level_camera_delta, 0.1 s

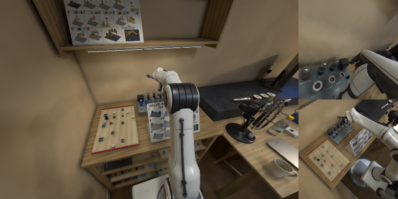R 134 540 812, -1 100 8, 60 -6 80, 98, tips 21 -14 176, 21 148 176, 9 62 105, -14 57 93, -30 56 84. Base. Camera 1545, 0 61 79, 100 0 0

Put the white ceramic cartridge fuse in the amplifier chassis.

R491500492499501500480t500515501i500487502m500500500r500500500l500500500 B500500500
